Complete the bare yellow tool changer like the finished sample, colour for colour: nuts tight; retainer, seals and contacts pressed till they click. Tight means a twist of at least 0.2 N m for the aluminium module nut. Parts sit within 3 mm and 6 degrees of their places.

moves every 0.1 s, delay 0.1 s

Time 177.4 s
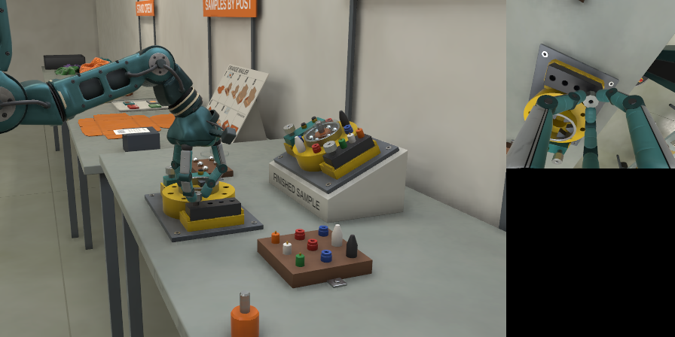C516 R473583497499600500404499472019t500483652i516509652m484509651e402534456

hold
Rm522487486
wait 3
R500499501500513500500
R500499501500526500500
R500499501500531500500t500520489i475486484m524486485
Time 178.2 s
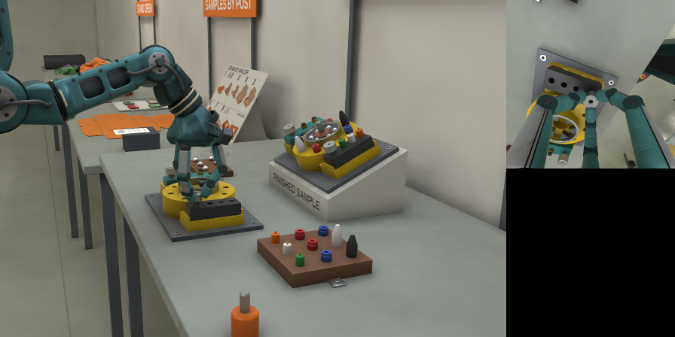C516 R473583497499600500401499485019t500483652i516509652m484509651e403534456

R500499500500531500500t500523487i473484481m526485482
R500499500499531500500t500526484i470482477m529483479
R499499500499531500500t500526484i468481475m529483478
R499499499500531500500
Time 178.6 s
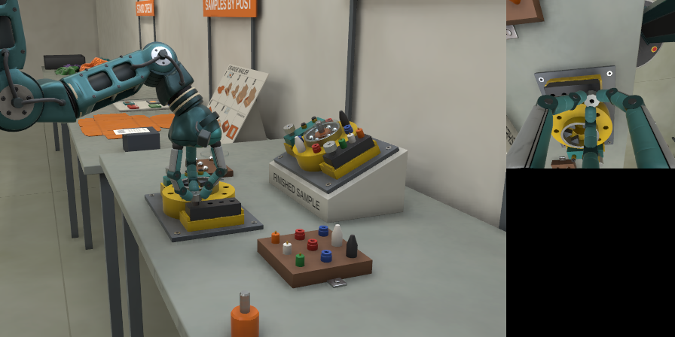C516 R474583497500600500405499530017t500484652i516510652m486508651e407534459

R498499499500530501500m528484479
R498499500499523501500
R498499500499516500500
R499500500500500500500
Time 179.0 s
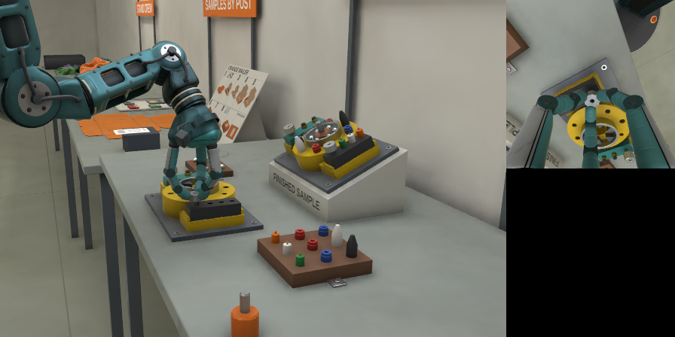C516 R474583497500600500422500563017t500485651i517510652m486508651e412534464

hold
hold
hold
hold
